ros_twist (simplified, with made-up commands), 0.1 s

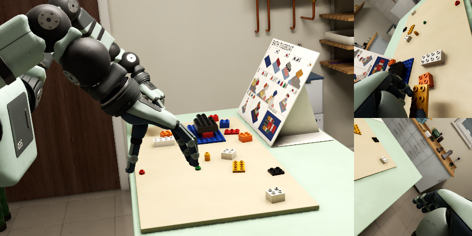R 463 -371 214, 0 0 -100, 98 21 0, 81, tips 13 -10 103, 18 89 104, 3 89 105, -11 90 102. L 420 433 71, 0 0 -100, -79 61 0, 17, tips 14 -19 91, 14 -58 92, 6 -38 53, -9 -36 47. Base. Camera 496 -1109 490, 0 96 -27, 100 -2 -8

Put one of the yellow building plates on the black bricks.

right_twist: {linear: {x: 0.000, y: 0.000, z: 0.000}, angular: {x: 0.00, y: 0.00, z: 0.00}}
right_gripper: {position: 0.081}
right_thumb: {thumb_x: 0.000, thumb_y: 0.000, thumb_z: 0.000}
right_index: {index_x: 0.000, index_y: 0.000, index_z: 0.000}
right_middle: {middle_x: 0.000, middle_y: 0.000, middle_z: 0.000}
right_ring: {ring_x: 0.000, ring_y: 0.000, ring_z: 0.000}
left_twist: {linear: {x: 0.221, y: -0.091, z: 0.030}, angular: {x: -0.02, y: -0.03, z: -0.03}}
left_gripper: {position: 0.001}
left_thumb: {thumb_x: 0.000, thumb_y: 0.000, thumb_z: 0.000}
left_index: {index_x: 0.000, index_y: 0.000, index_z: 0.000}
left_middle: {middle_x: 0.000, middle_y: 0.000, middle_z: 0.000}
left_ring: {ring_x: 0.000, ring_y: 0.000, ring_z: 0.000}
cmd_vel: {linear: {x: 0.000, y: 0.000}, angular: {z: 0.00}}
